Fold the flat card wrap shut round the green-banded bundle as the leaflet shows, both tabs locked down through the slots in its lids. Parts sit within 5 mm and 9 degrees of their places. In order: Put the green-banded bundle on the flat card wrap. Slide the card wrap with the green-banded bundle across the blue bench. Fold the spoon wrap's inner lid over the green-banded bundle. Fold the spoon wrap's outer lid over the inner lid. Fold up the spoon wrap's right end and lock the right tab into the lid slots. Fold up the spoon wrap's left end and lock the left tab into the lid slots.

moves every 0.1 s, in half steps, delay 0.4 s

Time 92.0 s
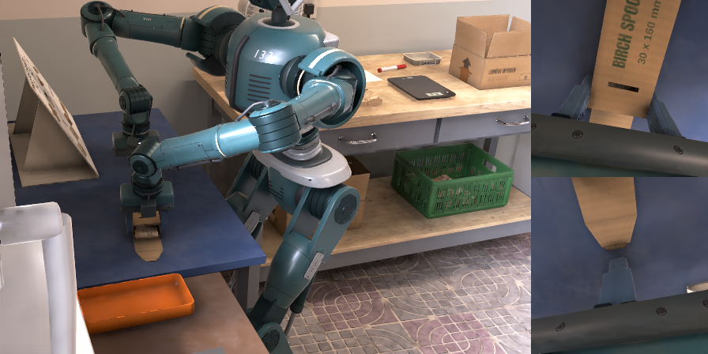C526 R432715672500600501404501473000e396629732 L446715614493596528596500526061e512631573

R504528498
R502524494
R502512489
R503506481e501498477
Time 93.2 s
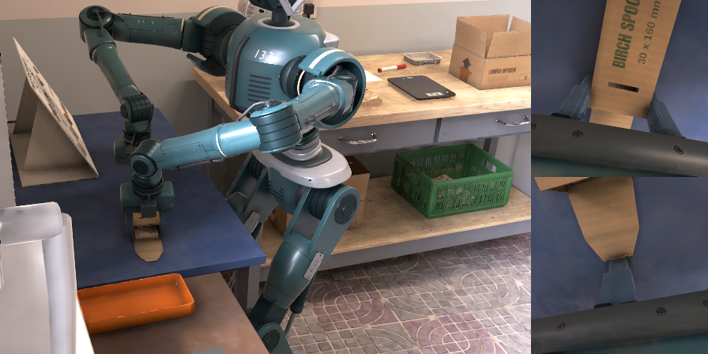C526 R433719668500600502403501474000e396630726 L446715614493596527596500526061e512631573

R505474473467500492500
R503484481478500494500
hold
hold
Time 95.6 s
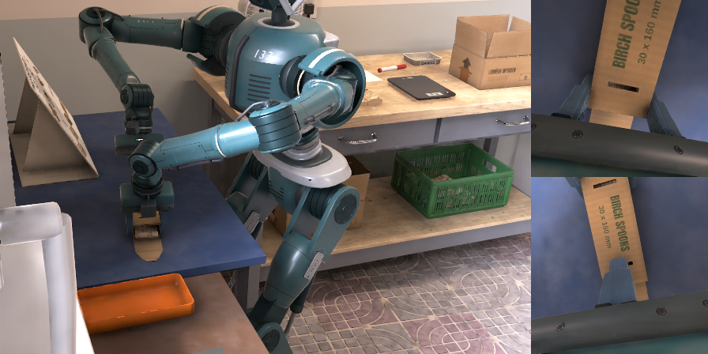C526 R440704640511591461403500475000e396631725 L446715614493596528596500526061e512631573

R490502542504500501500
R480502584510500504500e500488569
R473506604514500505500e503484585
R474514599517500505500e508488573
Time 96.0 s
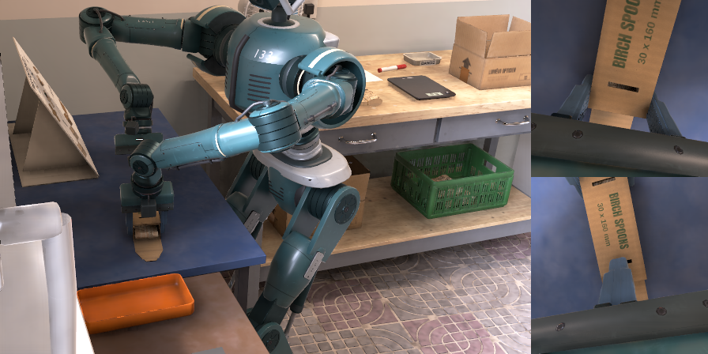C526 R439704641511591461403500475000e396631726 L446715614493596528596500526061e512631573

R476530591520500504500e507504562
R481542576520500504500e505512539
R490550542e502520507
R498552509e496522486
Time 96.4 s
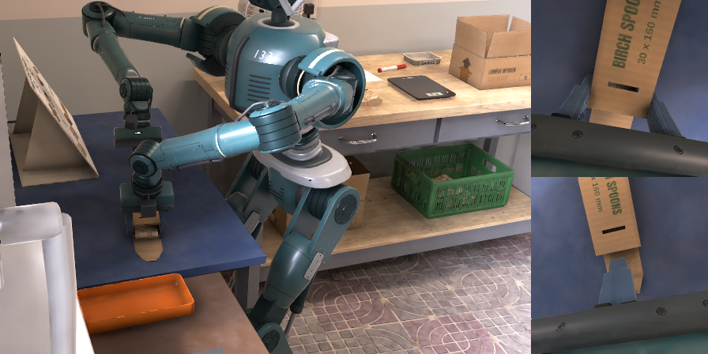C526 R436705655509594466403500474000e396629737 L446715615493596528596500527061e512631573

R505536483496500499500
R508516470489500498500
R506496468480500496500
R508484473476500495500
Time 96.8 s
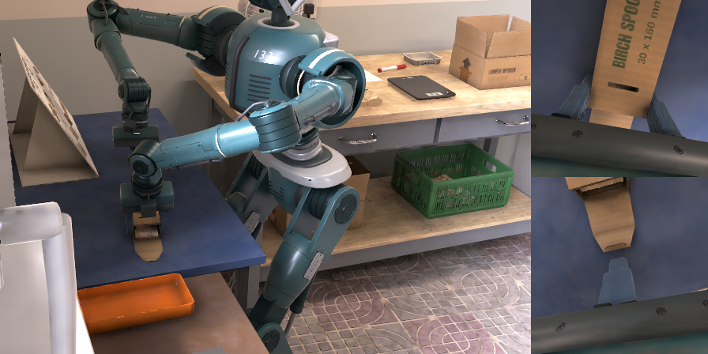C526 R432713670506597477403500474000e398631747 L446715614493596528596500526061e512631573

R507474477480500496500
R507470477487500497500
R505468473
R508468470
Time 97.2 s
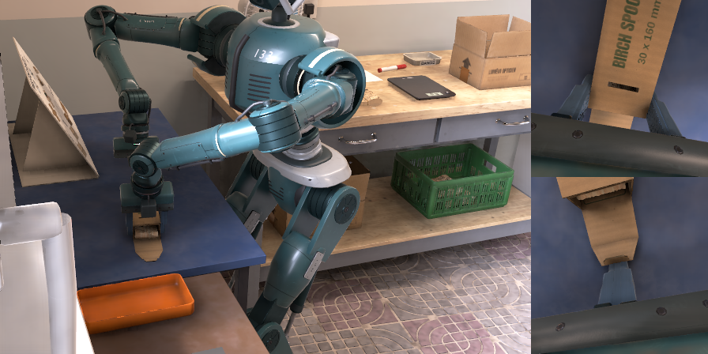C526 R434717665508595470403500474000e397635744 L446715614493596528596500526061e512631573

R508470464
R510476461e494480458
R511480457
R513482455
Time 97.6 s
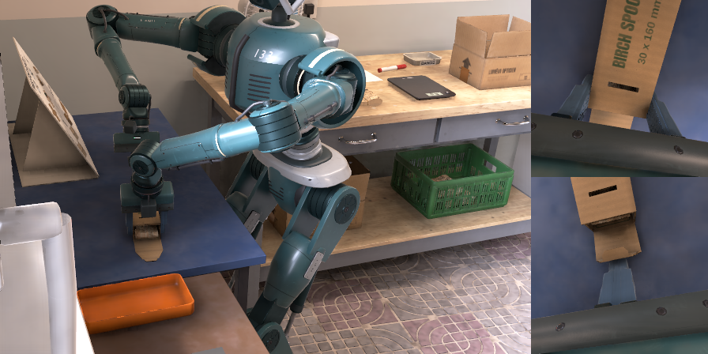C526 R435711660510591460403500475000e397634746 L446715614493596528596500526061e512631573

R510488458
R510494461
R509498463
R509498465
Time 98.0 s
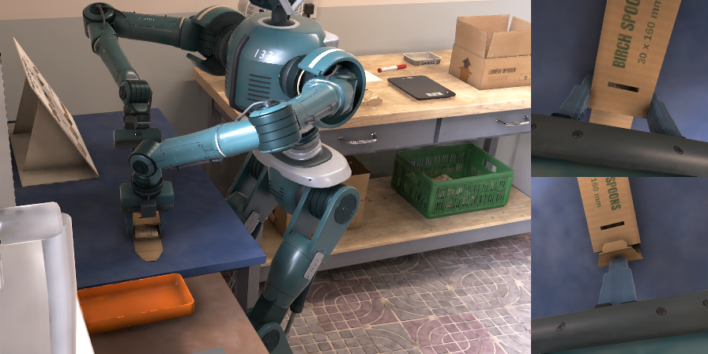C526 R437706652510591461403500474000e396631737 L446715614493596528596500526061e512631573

R504500477
hold
R500502503
R499502507
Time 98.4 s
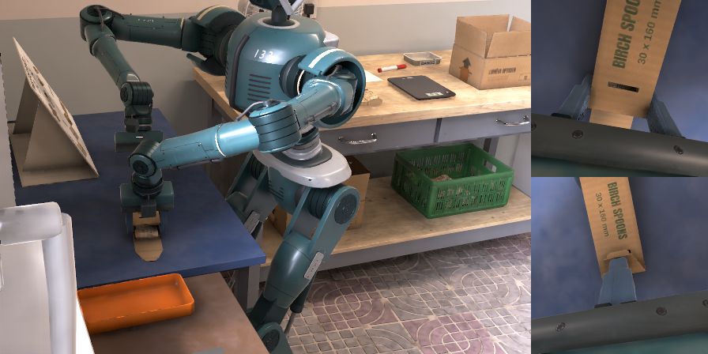C526 R439704643510591461403500475000e396630728 L446715614493596528596500526061e512631573

hold
hold
hold
R501504498
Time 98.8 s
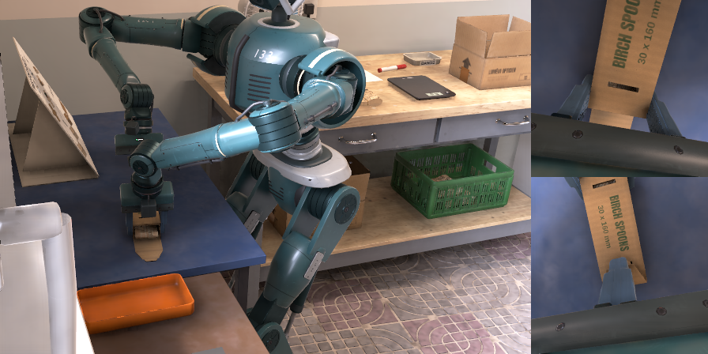C526 R440704641510591460403500475000e396631725 L446715614493596528596500527061e512631573

R501506498
R502506494
R502506491
R502508494
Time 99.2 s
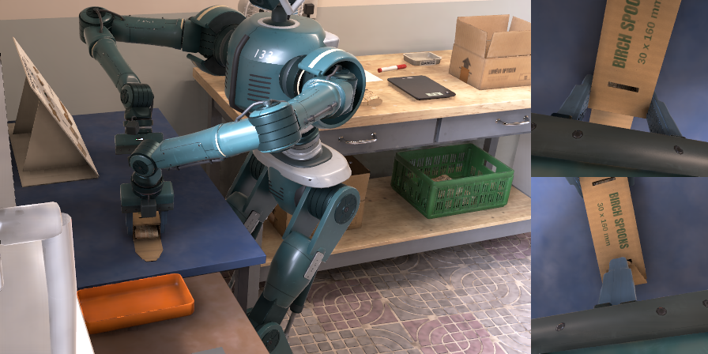C526 R439704641510591460403500475000e396631726 L446715614493596528596500526061e512631573

R501510498
R500510500
R500512497
R500512497
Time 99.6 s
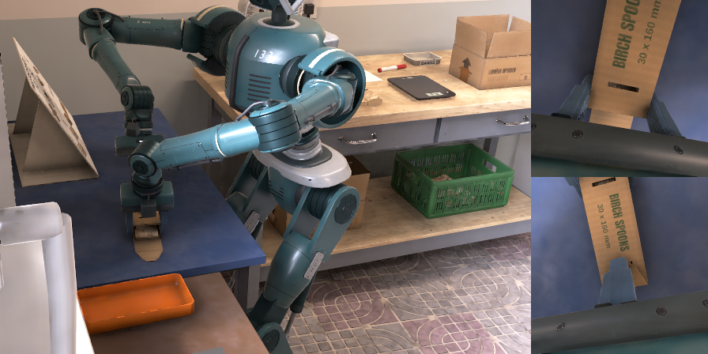C526 R440705640510591460403500474000e396631725 L446715614493596528596500526061e512631573

Re501498493
R500504500
R499496502
R499482504
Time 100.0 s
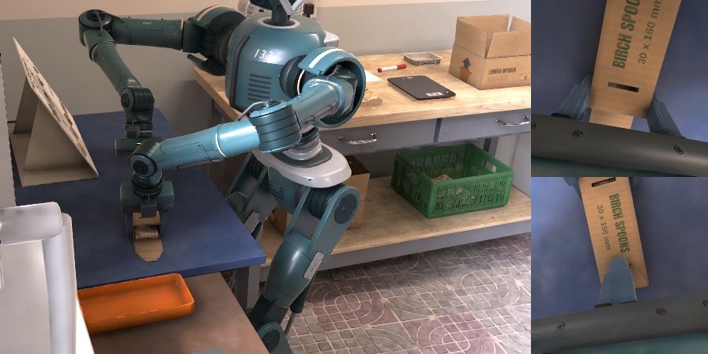C526 R440706640510591460403500474000e396632724 L446715614493596528596500526061e512631573

R499470504
R499476504
hold
hold
